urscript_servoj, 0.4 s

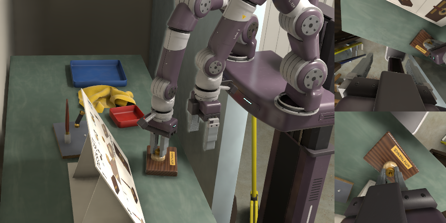R joints -26 39 37 90 0 14 168, 390 -31 901, 0 0 -100, -61 79 0, 24. L joints -3 15 13 127 0 24 3, 352 173 1068, 0 0 -100, 0 -100 0, 94. Torso joints 825. Base. Camera 1005 1367 1847, -37 -81 -46, -92 37 8
servoj([-0.4493, 0.6746, 0.6422, 1.5711, 0.0001, 0.2467, 2.9387]) # right
rq_move(190) # right
servoj([-0.0566, 0.2643, 0.2337, 2.2204, -0.0026, 0.4235, 0.0589]) # left
rq_move(0) # left
set_torso([0.825])
set_base([0.000, 0.000, 0.0000])

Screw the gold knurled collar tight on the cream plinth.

servoj([-0.4508, 0.6743, 0.6422, 1.5717, 0.0027, 0.2474, 2.9377]) # right
rq_move(161) # right
servoj([-0.0572, 0.2656, 0.2335, 2.2190, -0.0028, 0.4241, 0.0597]) # left
set_base([0.000, 0.000, 0.0003])
